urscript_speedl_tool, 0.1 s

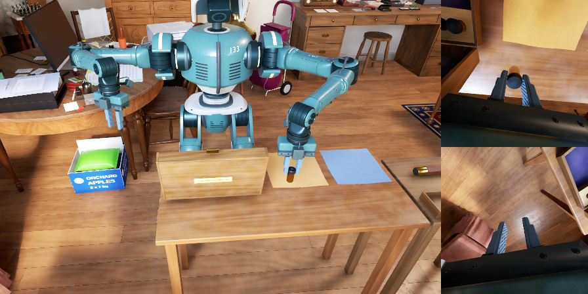R -376 578 930, -3 100 -8, 93 0 -36, 30. L 236 645 760, 0 100 -1, 100 0 -3, 26. Base. Camera 1529, 0 59 81, 100 0 0

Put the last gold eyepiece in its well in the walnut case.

speedl(in_tool([0.000, 0.000, 0.000, 0.00, 0.00, 0.00]), a=5) # right
rq_move(185) # right
speedl(in_tool([0.096, -0.180, -0.002, 0.00, 0.01, -0.16]), a=5) # left
rq_move(218) # left
set_base([0.000, 0.000, 0.00])
